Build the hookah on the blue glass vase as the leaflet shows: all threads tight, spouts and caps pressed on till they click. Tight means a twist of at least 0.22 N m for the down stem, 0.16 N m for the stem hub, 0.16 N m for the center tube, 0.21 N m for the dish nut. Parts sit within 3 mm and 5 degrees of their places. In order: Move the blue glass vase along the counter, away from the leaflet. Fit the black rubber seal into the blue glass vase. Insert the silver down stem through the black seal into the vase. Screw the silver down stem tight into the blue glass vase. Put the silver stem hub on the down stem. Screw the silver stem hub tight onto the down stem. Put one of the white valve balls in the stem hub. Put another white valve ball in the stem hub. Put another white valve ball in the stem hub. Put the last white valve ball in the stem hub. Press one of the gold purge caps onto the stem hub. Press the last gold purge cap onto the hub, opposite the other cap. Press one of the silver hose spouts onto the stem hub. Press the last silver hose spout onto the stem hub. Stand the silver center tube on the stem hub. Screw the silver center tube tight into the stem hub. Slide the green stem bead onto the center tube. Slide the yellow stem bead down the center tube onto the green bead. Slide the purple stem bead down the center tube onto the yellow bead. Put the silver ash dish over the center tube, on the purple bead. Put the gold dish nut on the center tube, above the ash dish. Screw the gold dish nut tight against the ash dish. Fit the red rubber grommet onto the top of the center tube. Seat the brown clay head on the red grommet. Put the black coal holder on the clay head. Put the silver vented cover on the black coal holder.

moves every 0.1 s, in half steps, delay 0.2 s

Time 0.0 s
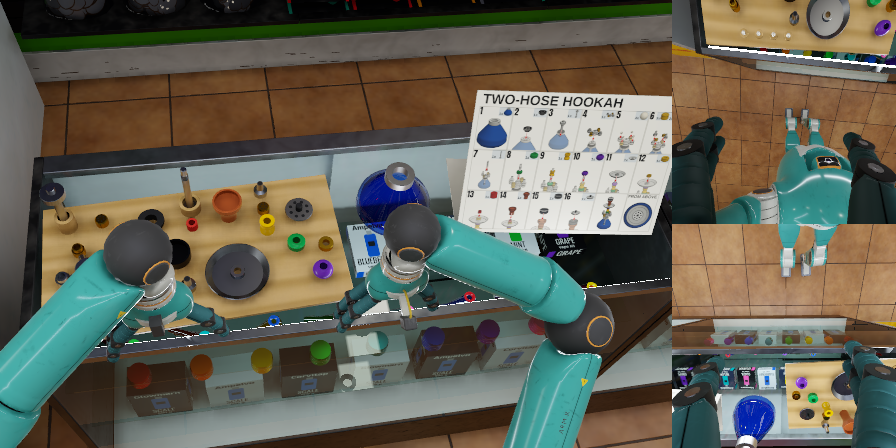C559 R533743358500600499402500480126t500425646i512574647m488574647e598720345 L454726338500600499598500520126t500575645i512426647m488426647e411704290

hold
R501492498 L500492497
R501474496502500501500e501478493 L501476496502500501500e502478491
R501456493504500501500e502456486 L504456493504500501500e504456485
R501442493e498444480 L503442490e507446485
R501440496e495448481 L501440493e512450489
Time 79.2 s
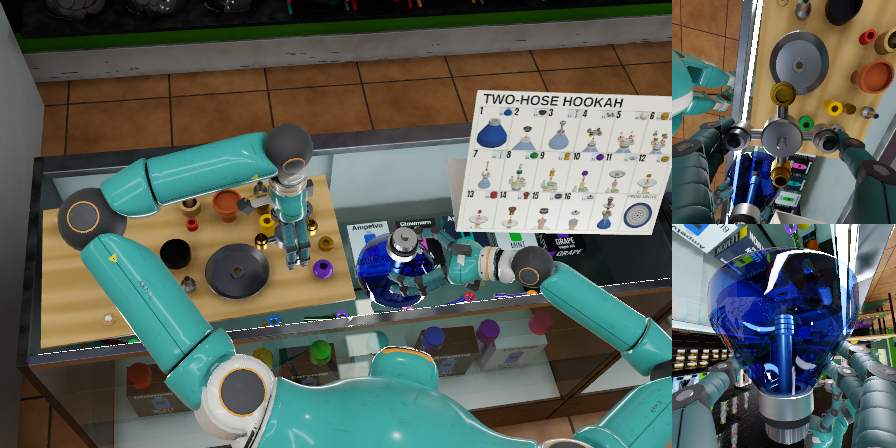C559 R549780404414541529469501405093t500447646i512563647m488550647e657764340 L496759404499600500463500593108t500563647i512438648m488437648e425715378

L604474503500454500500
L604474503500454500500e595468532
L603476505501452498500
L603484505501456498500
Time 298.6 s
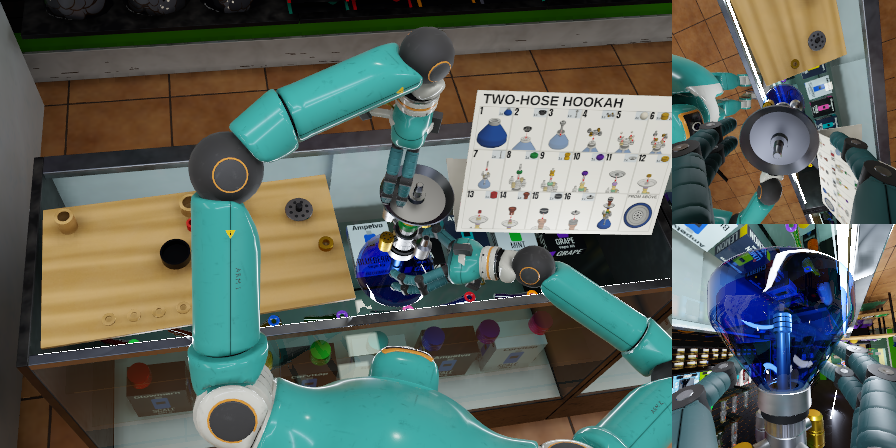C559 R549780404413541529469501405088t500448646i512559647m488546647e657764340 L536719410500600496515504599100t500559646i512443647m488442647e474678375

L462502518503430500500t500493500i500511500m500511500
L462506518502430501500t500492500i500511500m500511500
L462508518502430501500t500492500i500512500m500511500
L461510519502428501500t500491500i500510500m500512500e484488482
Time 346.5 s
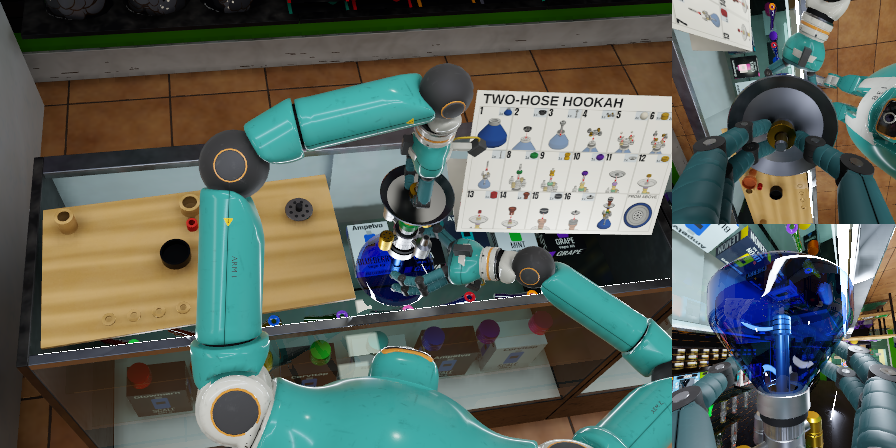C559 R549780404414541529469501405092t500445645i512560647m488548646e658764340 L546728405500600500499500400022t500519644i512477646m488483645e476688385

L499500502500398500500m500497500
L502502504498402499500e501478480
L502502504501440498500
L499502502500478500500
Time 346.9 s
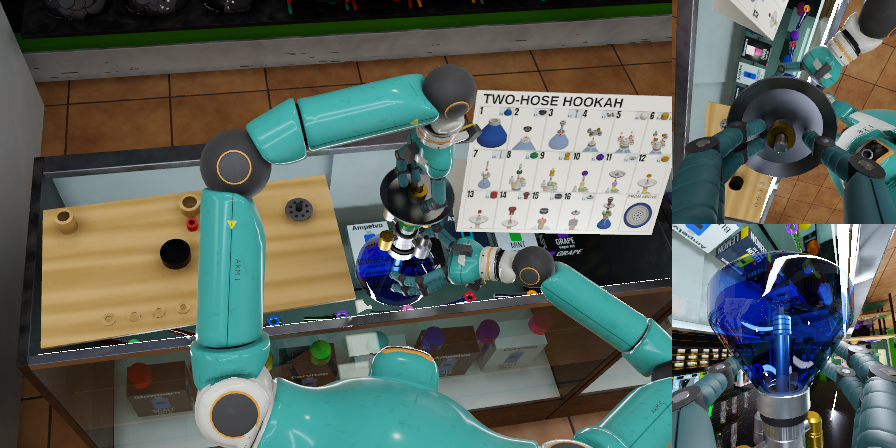C559 R549780404414541529469501405092t500445645i512561647m488548646e657764340 L546728405500600500549500413040t500529645i512472646m488472646e477685383

hold
Lt500496500i500504500m500503500
Lt500489500i500512500m500511500
Lt500489500
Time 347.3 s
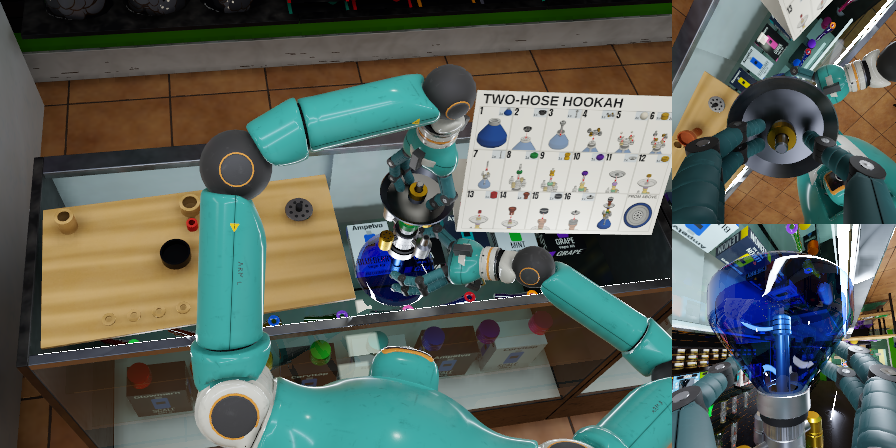C559 R549780404414541529469501405092t500445645i512561647m488548646e657764340 L546729405500600500571500429040t500529645i512472646m488472646e477683381

Lt500499500i500501500m500501500
Lt500495498i500504498m500503499
Lt500487495i500510496m500508497
Lt500478491i500518494m500517495
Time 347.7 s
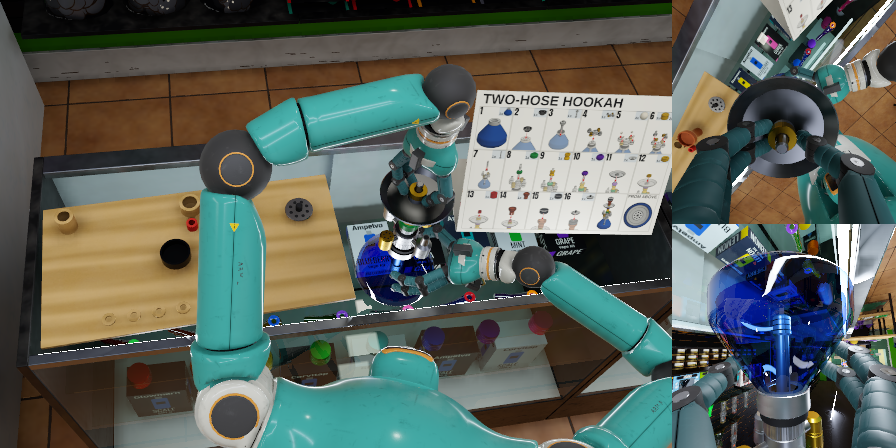C559 R549780404414541529469501405092t500445645i512561647m488548646e657764340 L546729405500600500570500429025t500521645i512479647m488479646e477683381

L500500503t500478490i500519493m500516494
Lt500481492i500518494m500513496
Lt500480491m500513495
L500500503500504500500t500479491i500518494
L499500502500522500500t500480491
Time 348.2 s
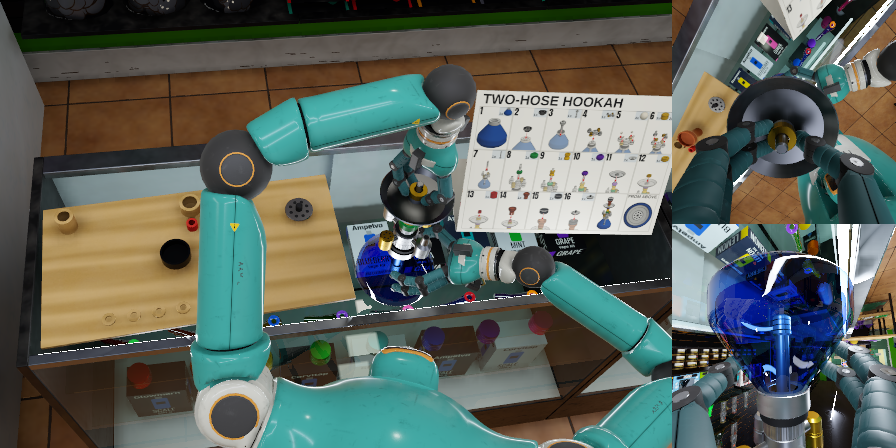C559 R549780404414541529469501405092t500445645i512561647m488548646e657764340 L546729405500600500570500429019t500518644i512481646m488483645e477683381

L499502502500540500500
L500502503500550500500t500481492m500512496
L500502503500552500500t500482492m500510496
L500502503500554500500m500508497
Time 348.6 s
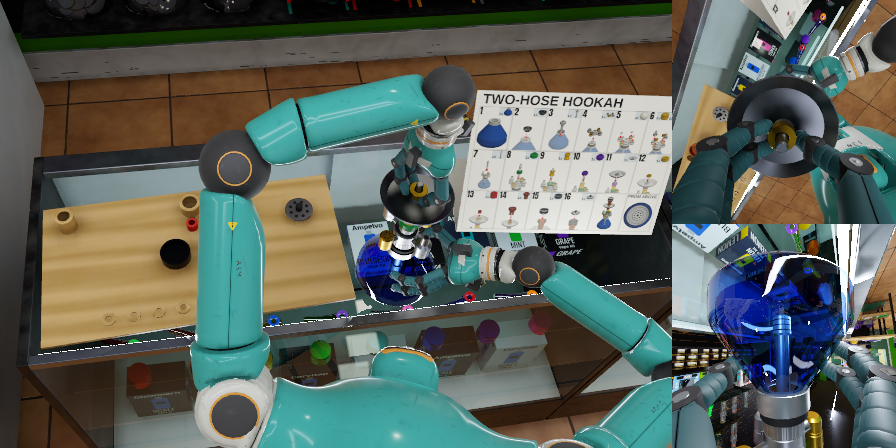C559 R549780404414541529469501405092t500445645i512561647m488548646e657764340 L546729405500600500555500416018t500518644i512480647m488485645e477684382

L502502501499554502500t500483493i500518493
L502502501499554502500m500507497
L502502501500552500500m500507498e499506504
L503502503498534499500t500484493m500504498
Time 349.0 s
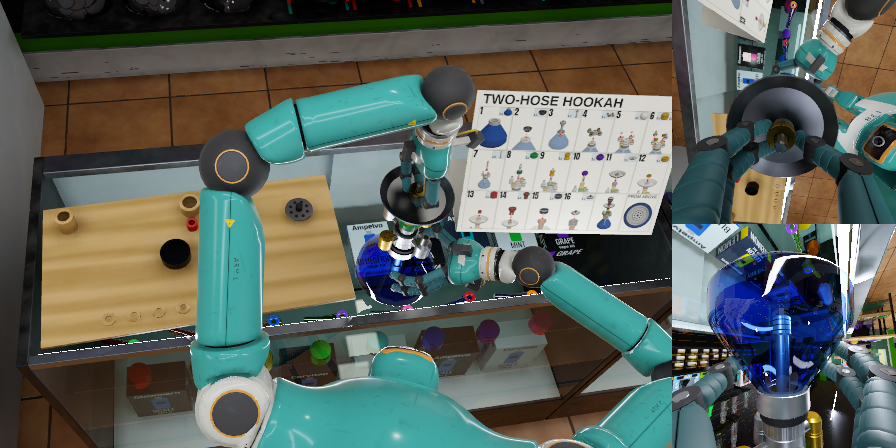C559 R549780404414541529469501405092t500445645i512561647m488548646e657764340 L545729405499600500519501402018t500518644i512479647m488486645e476687384

Lt500486494m500502499
Lm500501500
L506502499500502500500
Lt500487495m500500501
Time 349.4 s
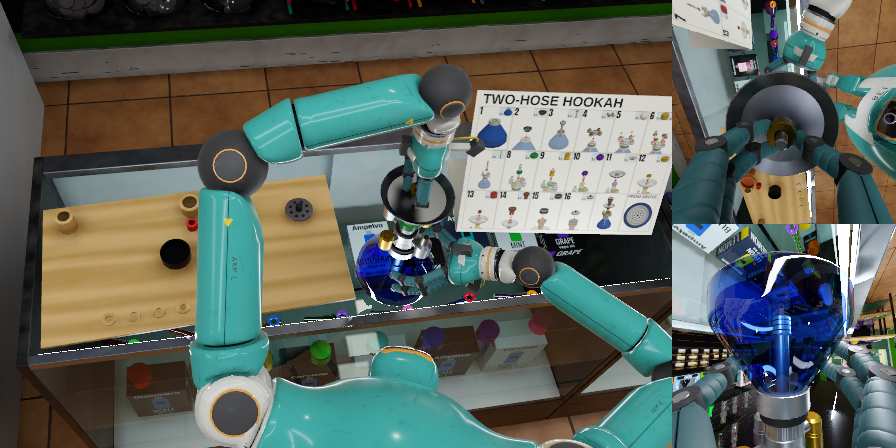C559 R549780404414541529469501405092t500445645i512561647m488548646e657764340 L545729405500600500500500400016t500517644i512479647m488488644e476688385

Lt500490496i500514495m500500499
Lt500497499i500505499m500500499
Lt500501500i500499500m500499500
Lt500502500i500498500m500498500
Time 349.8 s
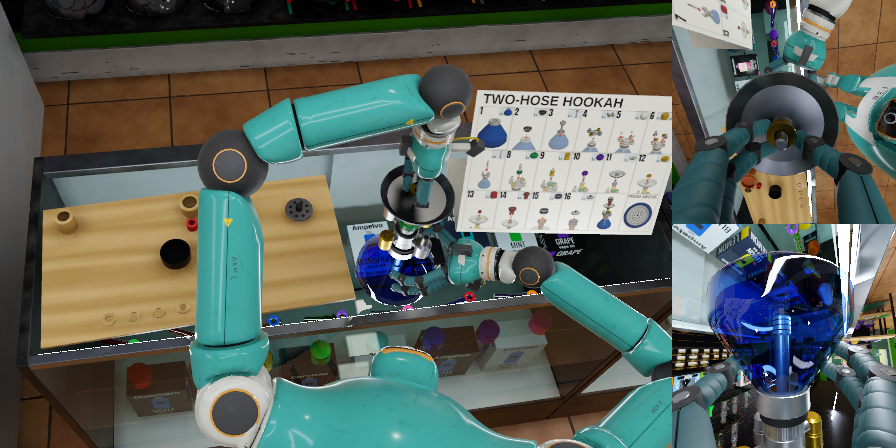C559 R549780404414541529469501405092t500445645i512561647m488548646e658764340 L545729405500600500500500400016t500517644i512479647m488488644e476688385

Lt500503500i500497500m500497500
Lt500504500i500496500m500495500
Lt500509501i500494500m500487502
Li500497500m500484503
Lt500506501m500485502
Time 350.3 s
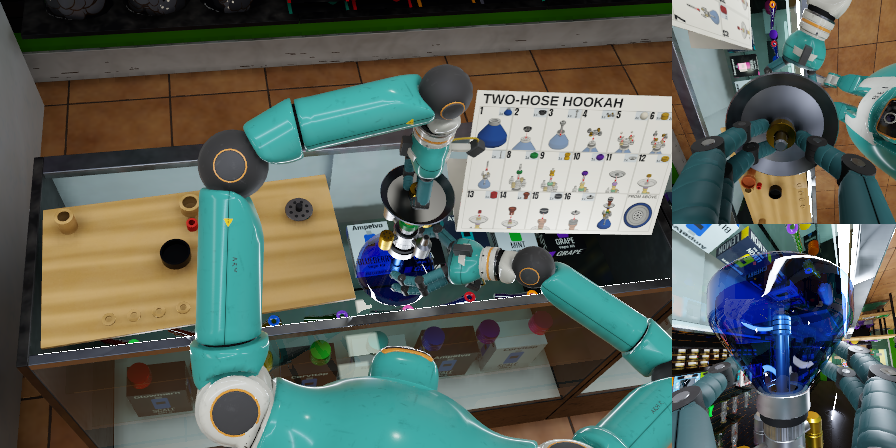C559 R549780404414541529469501405092t500445645i512561647m488548646e658764340 L545729405500600500500500400023t500520644i512475647m488485644e476688385

Lm500494501
L499498502t500502500m500501500
L499478502m500503500
L500458500
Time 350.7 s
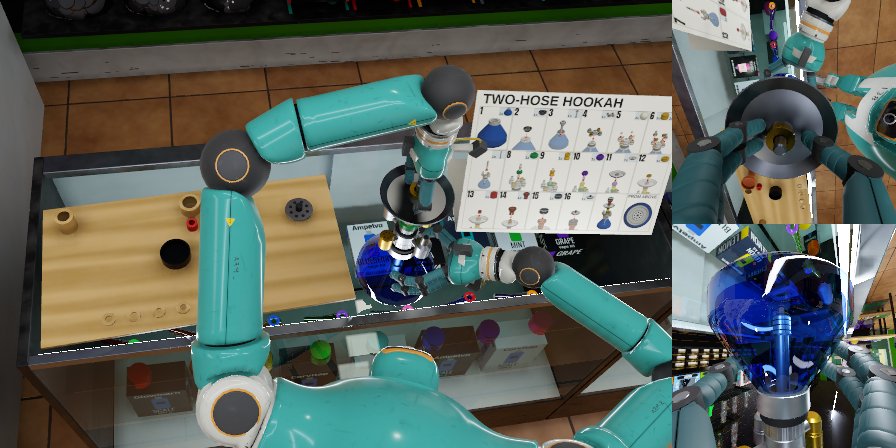C559 R549780404414541529469501405092t500445645i512561647m488548646e657764340 L546729405500600500499500400040t500528645i512472647m488469647e476688385

L500448500
L495448503500498500500t500499500i500502499
L465466510500484500500t500496499i500504499m500503499
L435488516500466500500t500499500i500501500m500501500
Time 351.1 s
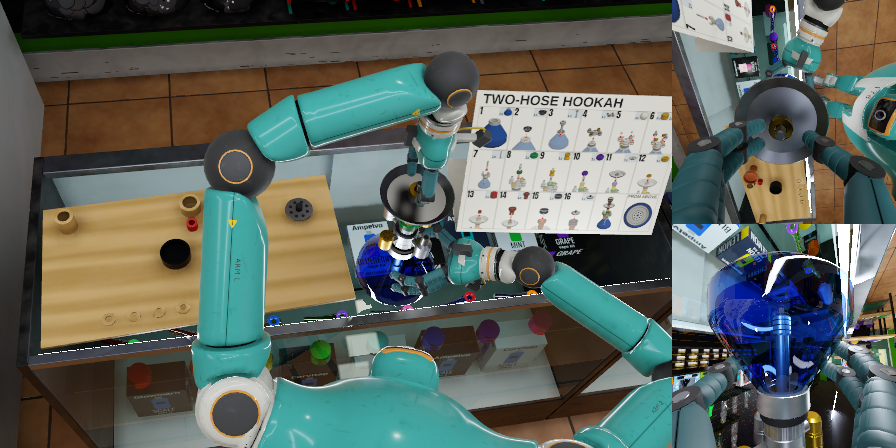C559 R549780404414541529469501405092t500445645i512561647m488548646e657764340 L546721405500600500499500400040t500529645i512472647m488472647e478685383

L417514522500450500500t500497500i500503500m500503500e427498491
L410536524500440500500t500501500i500499500m500500501
L410552524500434500500t500501500
L410558524500430500500m500499500
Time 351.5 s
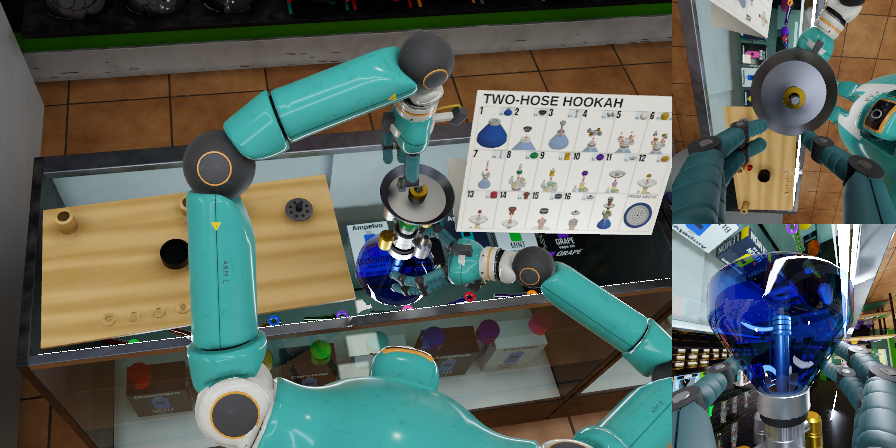C559 R549780404414541529469501405092t500445645i512561647m488548646e657764340 L534718408500600500522500402036t500527645i512474647m488473646e469684381

L410560524500426500500
L411558522498426499500e426520480
L411560522498426499500e428522477
L408560523500428500500e434524476
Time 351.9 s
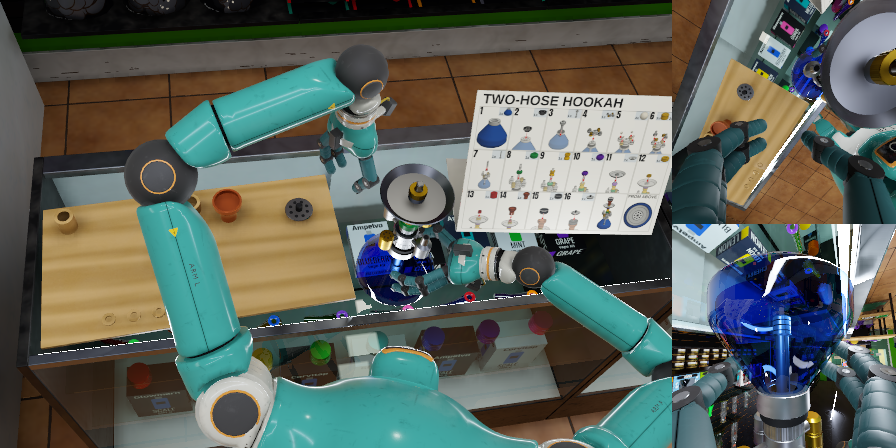C559 R549780404414541529469501405092t500445645i512561647m488548646e658764340 L515730413500600501568501427037t500528645i512474646m488473647e451689379

L408562523499428502500
L410558521500426500500
L410562524500426500500
L410560524500428500500
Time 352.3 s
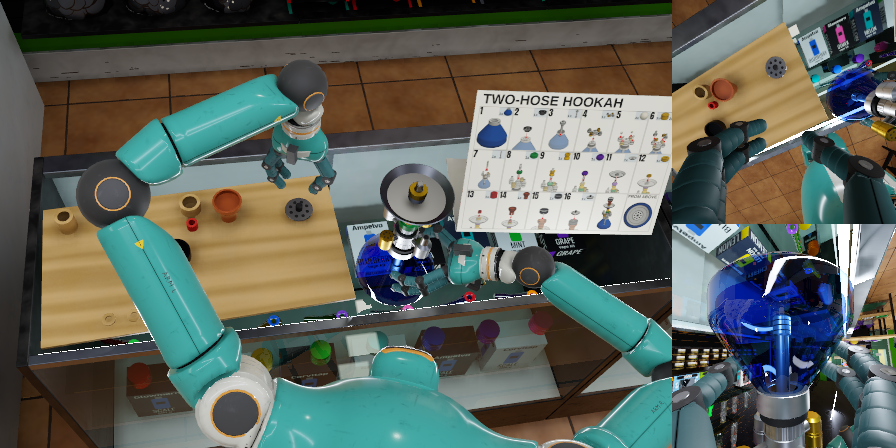C559 R549780404414541529469501405092t500445645i512561647m488548646e657764340 L495743417500600500596500473037t500528645i512473646m488473647e436694374

L410560521500428500500
L410560521500426500500
L411560522502426501500e464522475
L411562522502430501500
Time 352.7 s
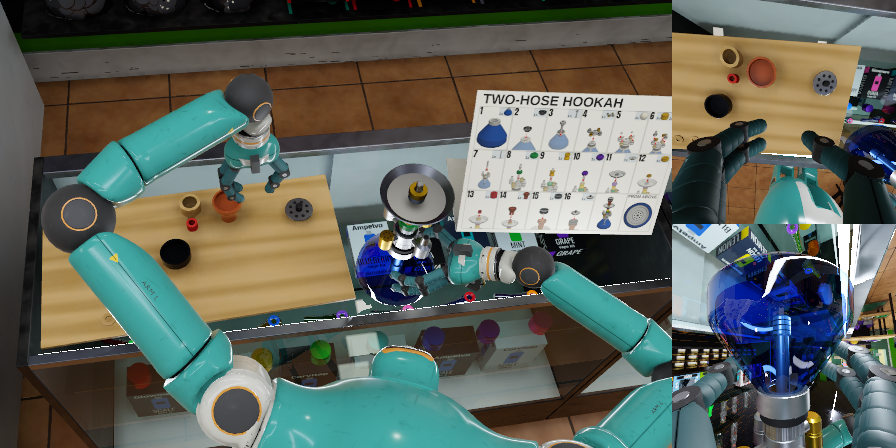C559 R549780404414541529469501405092t500445645i512561647m488548646e657764340 L476756422500600500596500528037t500528645i512473646m488473647e424701369

L415566521500438500500
L419570519500448500500
L430574515500460500500
L446574512500468500500
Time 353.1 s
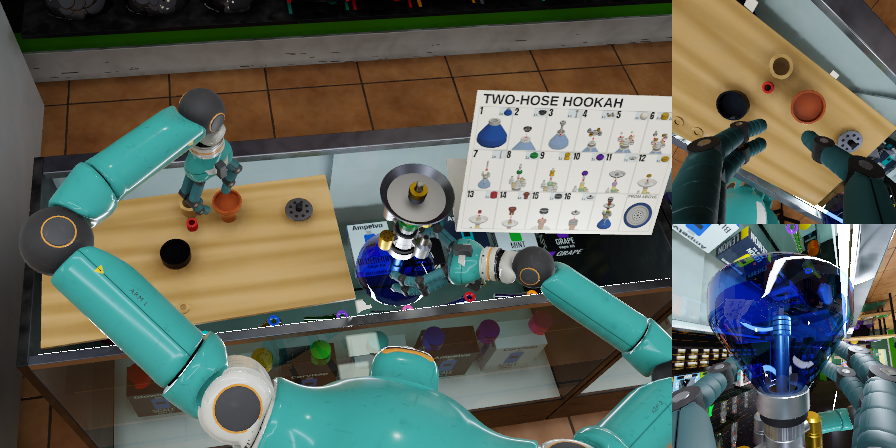C559 R549780404414541529469501405092t500445645i512561647m488548646e657764340 L457770426500600500569500573037t500528645i512473646m488473647e417707364

L467566509502482501500
L485554506
L493532502
L497510500500500500500
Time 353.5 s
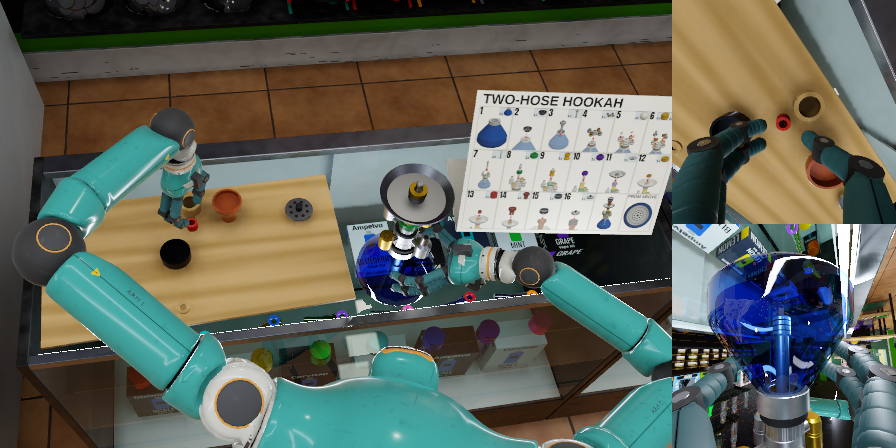C559 R549780404414541529469501405093t500445645i512561647m488548646e657764340 L445785429500600500549500587037t500528645i512473646m488473647e414712363

hold
L502500501
hold
hold
hold
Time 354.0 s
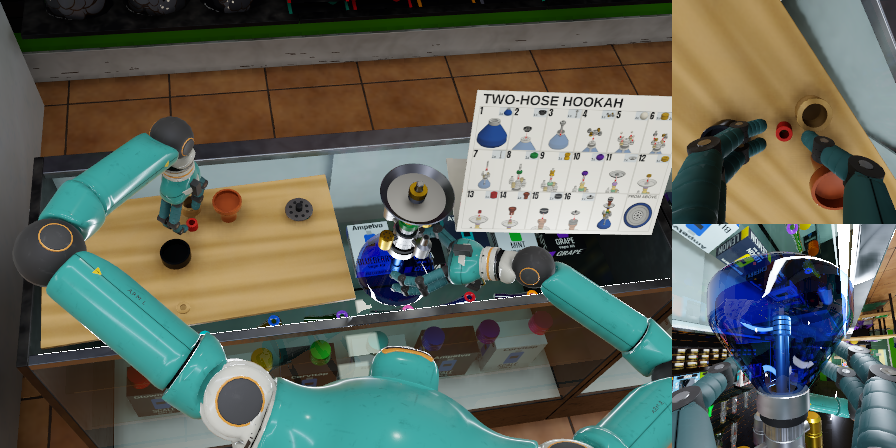C559 R549780404414541529469501405093t500445645i512561647m488548646e657764340 L444789429500600500549500587037t500528645i512473646m488473647e414713363

L500502500
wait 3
L506514502
L512528502t500497500i500504500m500504500
L508532499t500496501i500505500m500505500e508498512
L504538495496502499500m500505500
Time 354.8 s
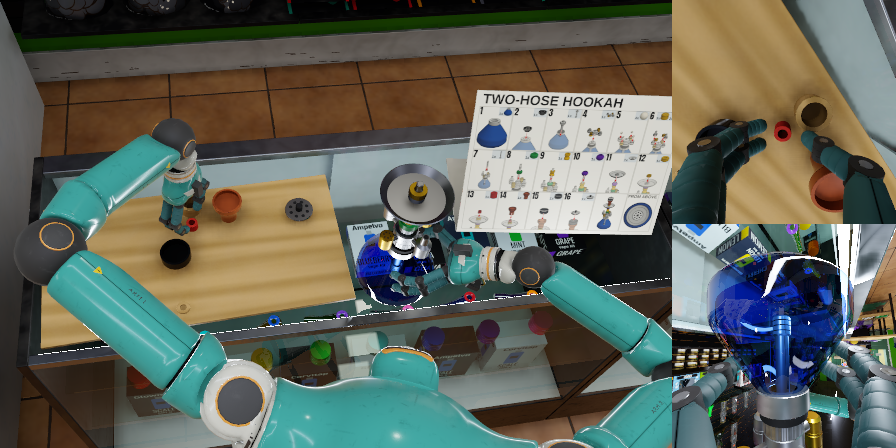C559 R549780404414541529469501405093t500445645i512561647m488548646e657764340 L445790429500600501549499587035t500526644i512473646m488473647e414713364

L500518503t500497501i500505500m500505500
Lt500495500i500505500m500505500
Lt500494500m500505500
Lt500494500i500505500m500505500
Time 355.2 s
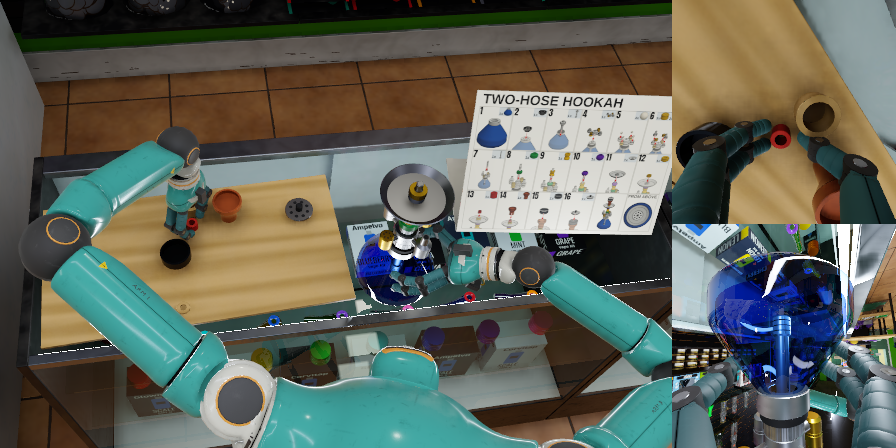C559 R549780404414541529469501405093t500445645i512561647m488548646e657764340 L446795429500600500550500587027t500523646i512479646m488479647e415713365

Lt500495500i500505500m500505500
Lt500494500m500505500
Lt500499500i500505500m500502500
L499498502t500496498i500502499m500503499
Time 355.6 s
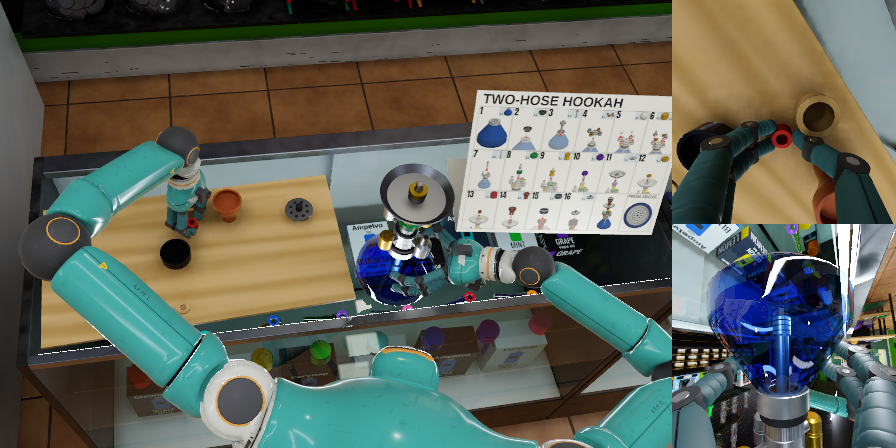C559 R549780404414541529469501405093t500445645i512561647m488548646e657764340 L446795429500600500550500587016t500517646i512484647m488484647e415713365

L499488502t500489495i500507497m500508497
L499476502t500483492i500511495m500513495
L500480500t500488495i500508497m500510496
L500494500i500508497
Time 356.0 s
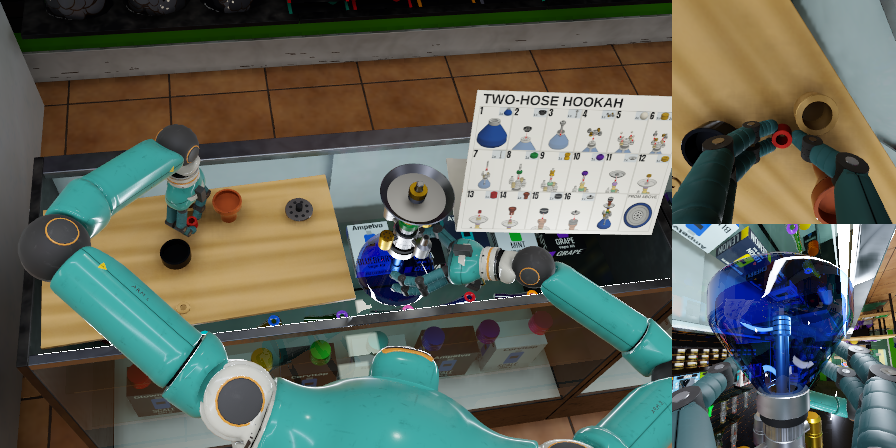C559 R549780404414541529469501405093t500445645i512561647m488548646e657764340 L446793429500600500550500587013t500515645i512485646m488485647e415713365

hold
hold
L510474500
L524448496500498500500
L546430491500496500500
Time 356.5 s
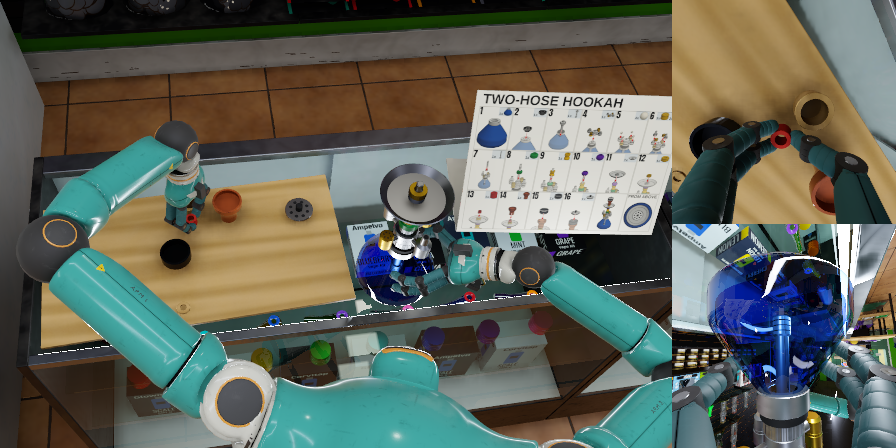C559 R549780404414541529469501405093t500445645i512561647m488548646e657764340 L446791429500600500550500587010t500514645i512486646m488486646e415713364

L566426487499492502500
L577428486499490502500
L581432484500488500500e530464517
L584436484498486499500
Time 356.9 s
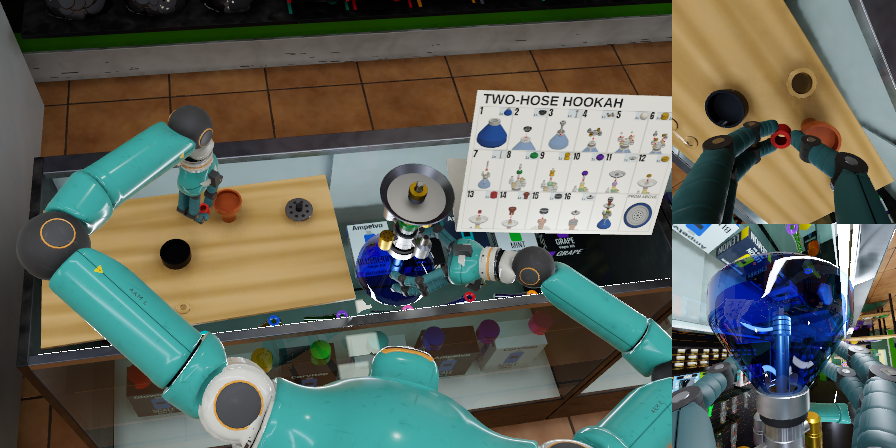C559 R549780404414541529469501405093t500445645i512561647m488548646e657764340 L455778427500600500547500588010t500514645i512486646m488486646e416709364

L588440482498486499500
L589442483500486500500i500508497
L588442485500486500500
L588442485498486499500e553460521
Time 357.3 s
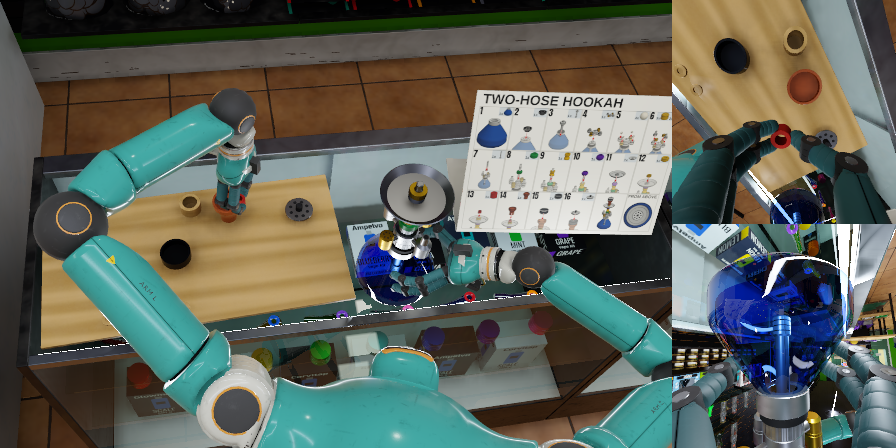C559 R549780404414541529469501405093t500445645i512561647m488548646e657764340 L474763423500600500538500592010t500514645i512486646m488486646e424702368

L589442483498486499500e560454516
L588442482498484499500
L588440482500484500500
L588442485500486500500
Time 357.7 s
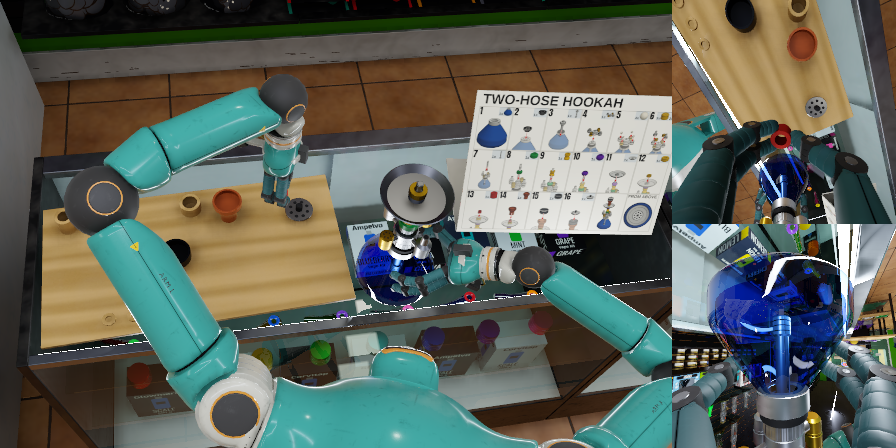C559 R549780404414541529469501405093t500445645i512561647m488548646e657764340 L493750419500600500528500596010t500514645i512486646m488486646e435693373

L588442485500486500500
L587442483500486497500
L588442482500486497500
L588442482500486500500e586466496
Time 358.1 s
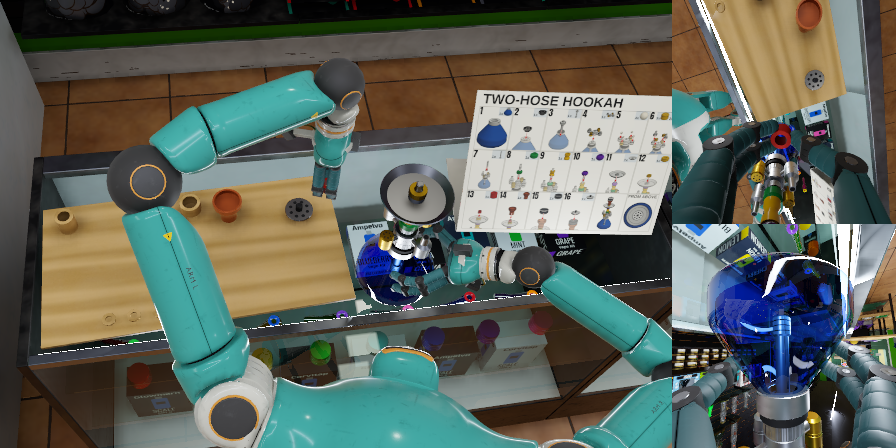C559 R549780404414541529469501405093t500445645i512561647m488548646e657764340 L512737415499600500517500599010t500514645i512486646m488486646e450685376

L589442483500486500500e589468490
L587440483500488500500
L581446484500490500500i500509497m500510496
L566468487501492498500t500491497i500508497
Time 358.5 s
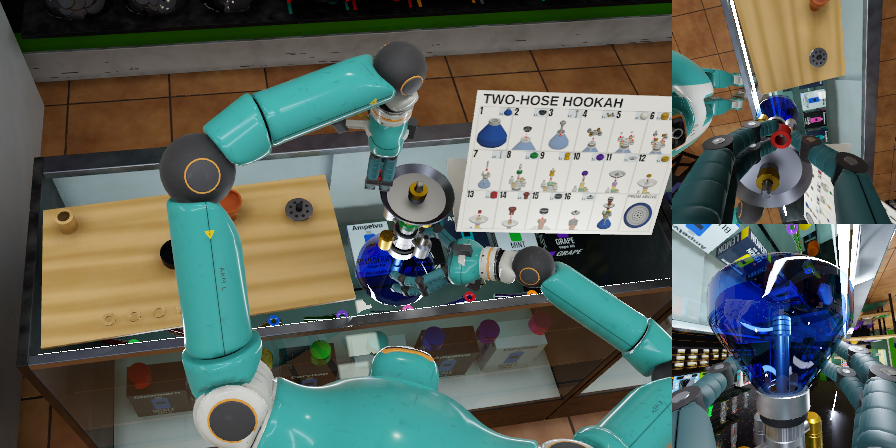C559 R549780404414541529469501405093t500444645i512561647m488548646e657764340 L532724411500600500506500600010t500514645i512486646m488486646e468678375

L545494493i500509497
L523504498498498499500i500508497m500509496
L507502501i500507497
hold
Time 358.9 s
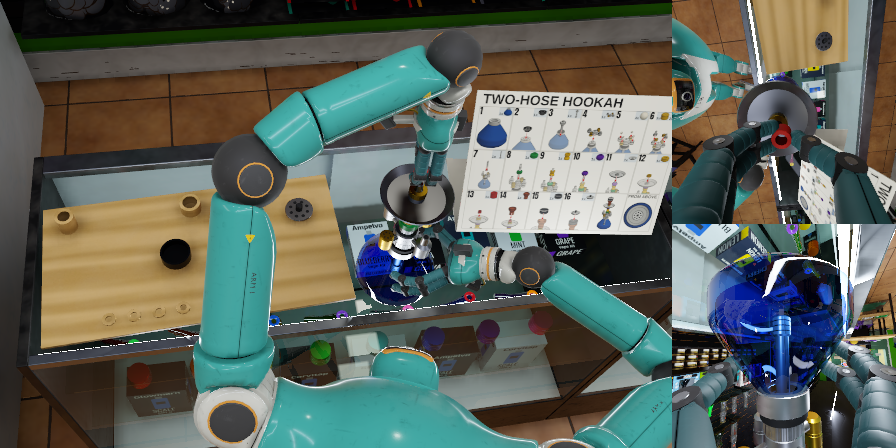C559 R549780404414541529469501405093t500444645i512561647m488548646e657764340 L546717408500600500500500600010t500514645i512487646m488486646e483676373

hold
hold
hold
L497500503
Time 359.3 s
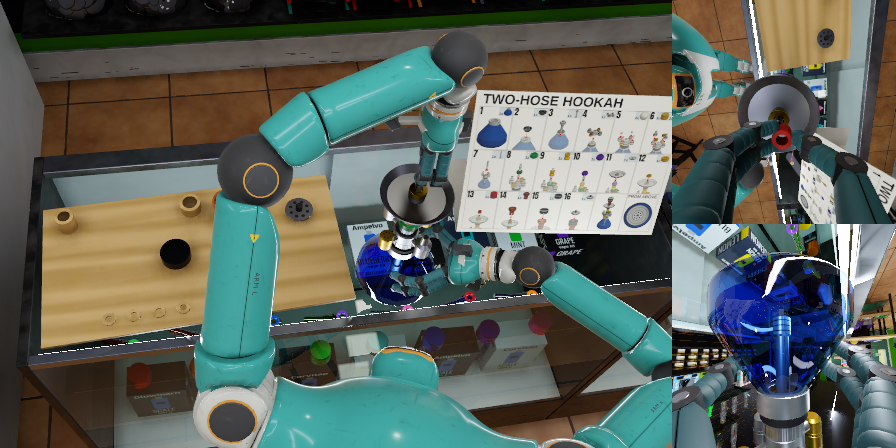C559 R549780404414541529469501405093t500444645i512561647m488548646e658764340 L547717408500600499500501600010t500515645i512487646m488487646e484676374

hold
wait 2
L495508496498500499500
L491514492497500495500
L491514492
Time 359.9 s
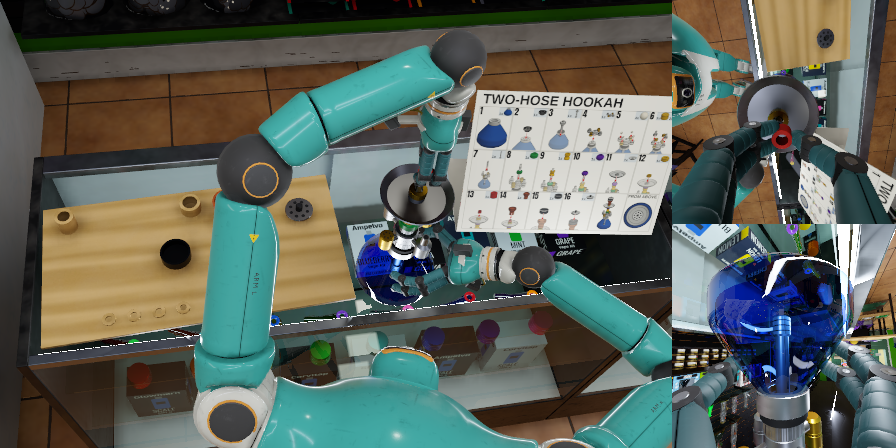C559 R549780404414541529469501405093t500444645i512561647m488548646e658764340 L547717408500600499500501600010t500515645i512487646m488487646e484676374

L494510498
L499510502
L500510503
hold
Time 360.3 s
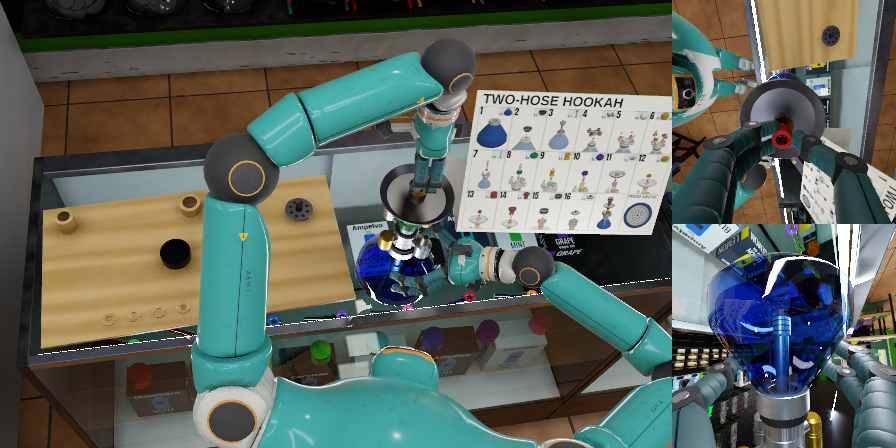C559 R549780404414541529469501405093t500444645i512561647m488548646e658764340 L546720407502600498500502600010t500515645i512487646m488487646e480676374

L499502502498500499500
hold
hold
L499508502
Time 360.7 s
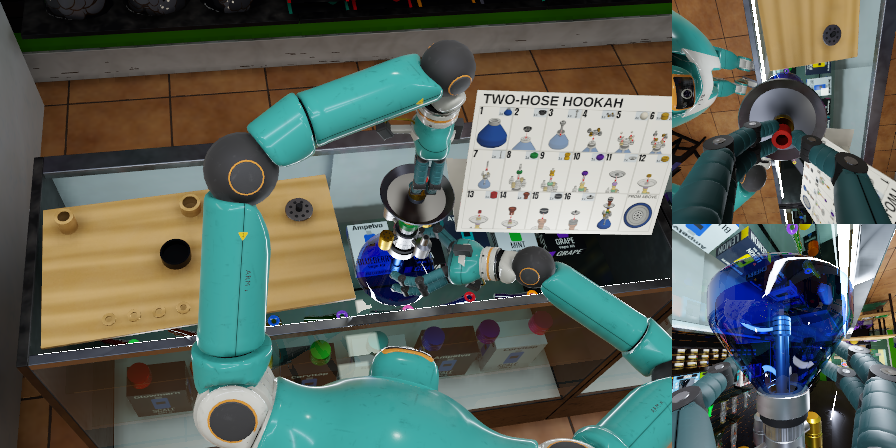C559 R549780404414541529469501405093t500444645i512561647m488548646e658764340 L546721407503600497500503600010t500515645i512487646m488487646e479677375

L499516502
L499516502
L499512502t500492497i500505498m500506498
Lt500497499i500502499m500502499
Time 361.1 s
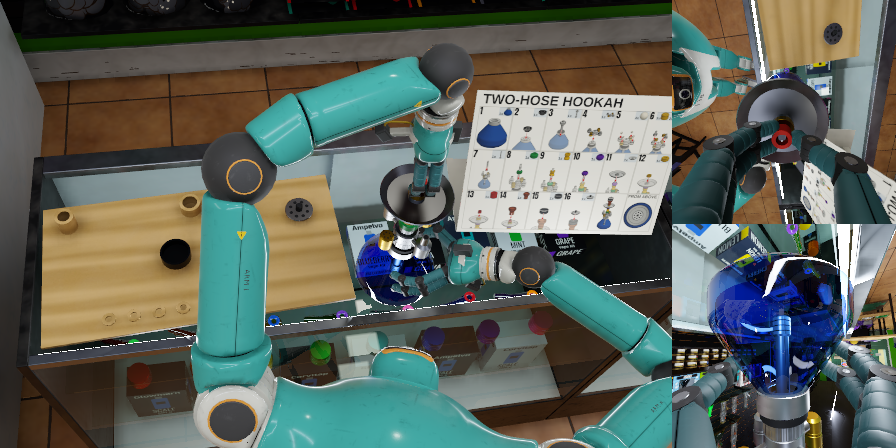C559 R549780404414541529469501405093t500444645i512561647m488548646e658764340 L546723407503600497500503600010t500515645i512487646m488487646e479677375

L499502502t500501500i500499500m500499500
Lt500502500i500498500m500498500
Lt500504500i500497500m500497500
Lt500504500i500496500m500496500
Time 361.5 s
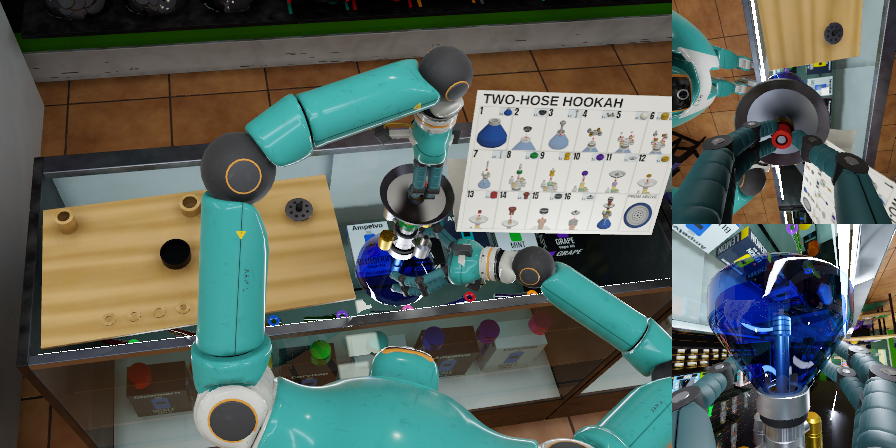C559 R549780404414541529469501405093t500444645i512561647m488548646e658764340 L546723407503600497500503600013t500516645i512486646m488485646e478677375

Lt500507500i500493500m500493500
hold
Li500496501
L499498502t500503500i500496501m500496501
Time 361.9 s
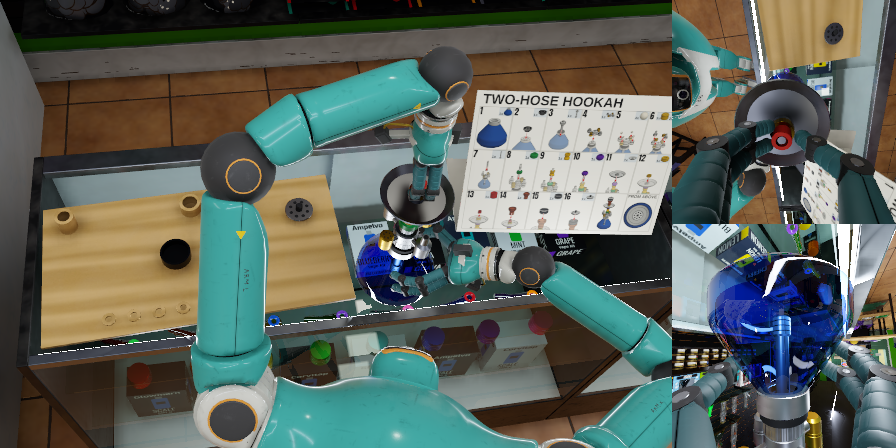C559 R549780404414541529469501405093t500444645i512561647m488548646e658764340 L546724407503600497500503600024t500521645i512481646m488480646e479677375

L495482503t500511500i500488501m500489501
L484466507t500519500i500481500m500481500
L453476516t500521500i500479500m500479500
L422500529e440502497
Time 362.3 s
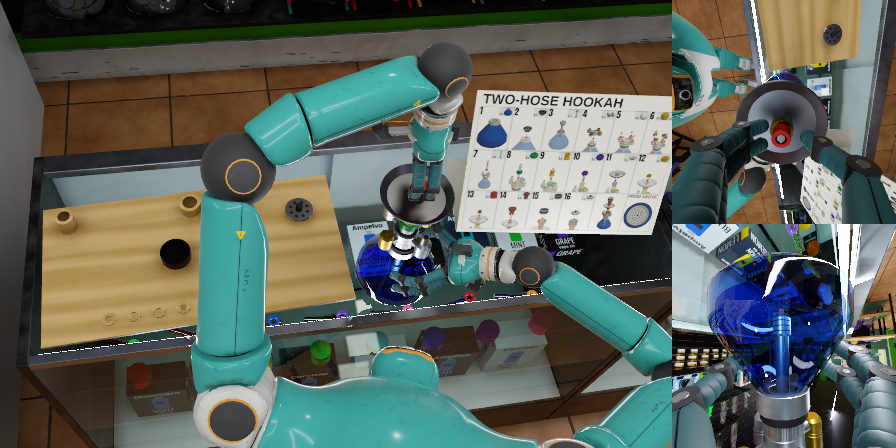C559 R549780404414541529469501405093t500444645i512561647m488548646e658764340 L545721407503600497500503600039t500529646i512473647m488472647e479677375

L403522536500500503500
L400534536
L403544536502500501500
L404548535i500499500
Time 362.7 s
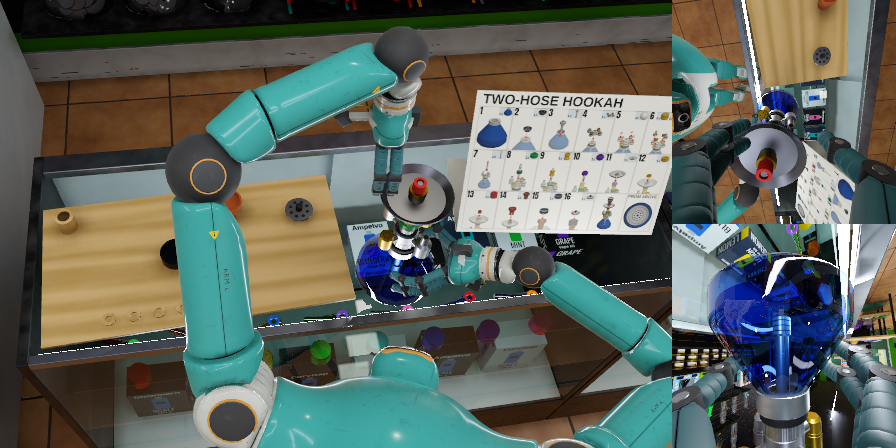C559 R549780404414541529469501405093t500444645i512561647m488548646e658764340 L528722413502600498500502600074t500547646i512455647m488455647e468678375

L404548535
L403546536500500503500e435528493
L403546536e441526490
L404546535502500501500e442528488
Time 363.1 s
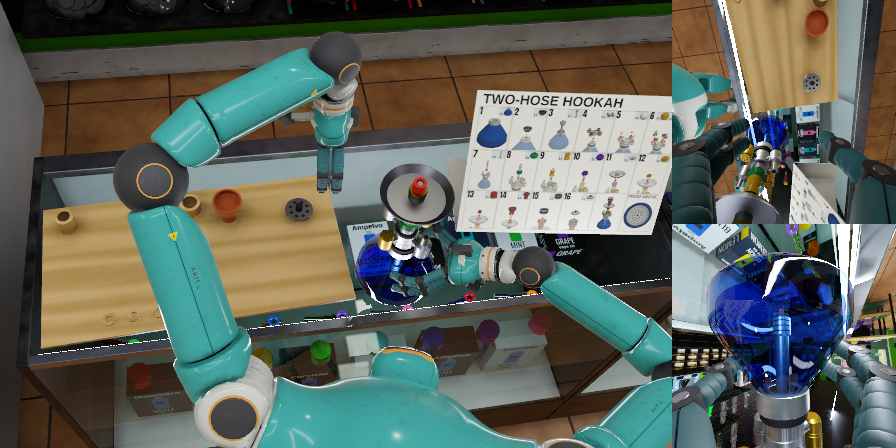C559 R549780404414541529469501405093t500444645i512561647m488548646e658764340 L507732420502600498500502600075t500547646i512455647m488454647e451684375

L404550535
L404546535502500501500
L405552533
L408556533
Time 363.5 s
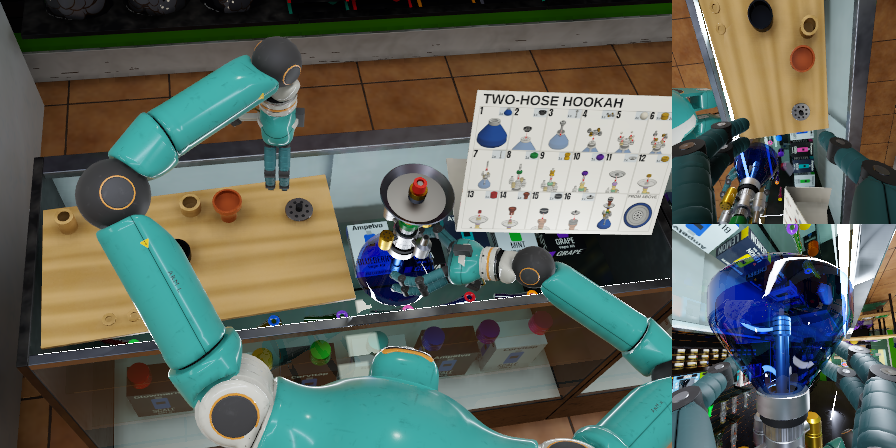C559 R549780404414541529469501405093t500444645i512561647m488548646e658764340 L486742427501600499500501600075t500547646i512455647m488454647e438691373

L415564531502498501500
L426572527e472526493
L451572519502500501500
L473568511
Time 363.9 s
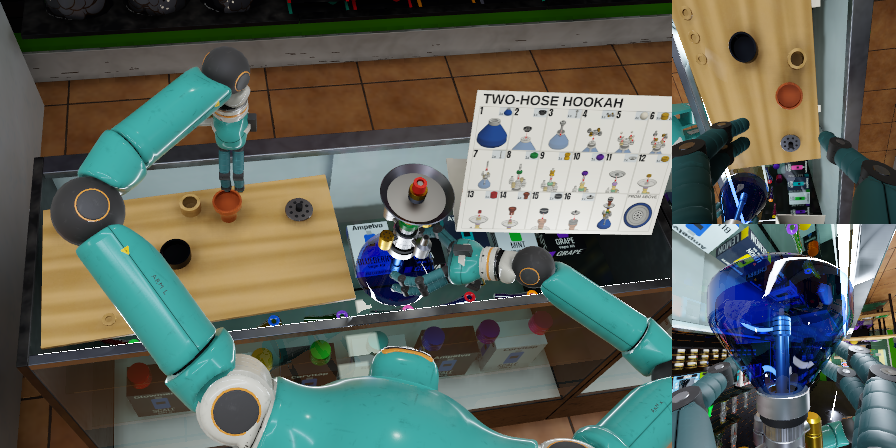C559 R549780404414541529469501405093t500444645i512561647m488548646e658764340 L467755434501600500499500600075t500547646i512455647m488454647e428699371

L488572505
L495568503
L499562502
L499554502
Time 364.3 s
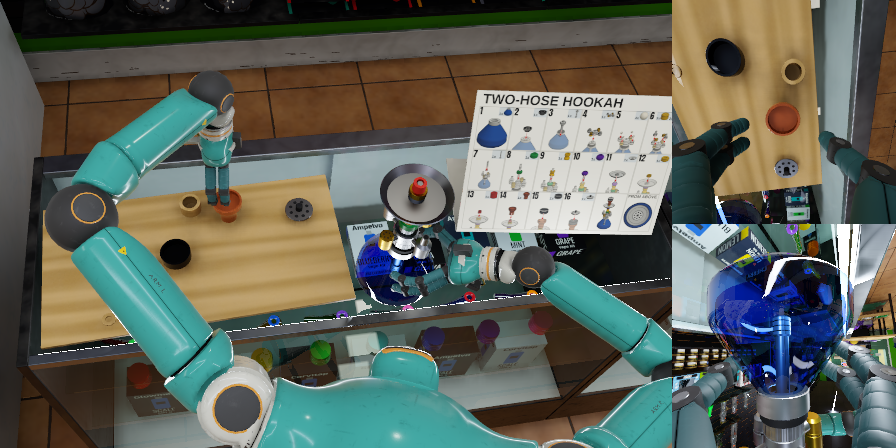C559 R549780404414541529469501405093t500444645i512561647m488548646e657764340 L462771436500600500499500600075t500547646i512455647m488454647e425704372

L500532500
hold
L499502502
hold
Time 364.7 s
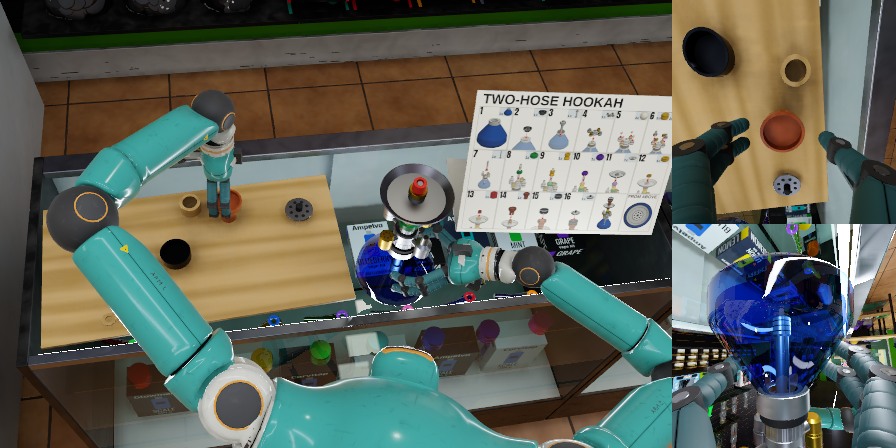C559 R549780404414542529469501405093t500444645i512561647m488548646e657764340 L462779436500600500499500600075t500547646i512455647m488454647e424707373

L500502503
L506514502
L509528502499502502500t500497500i500503500m500503500
L506532502t500495500i500505500m500505500
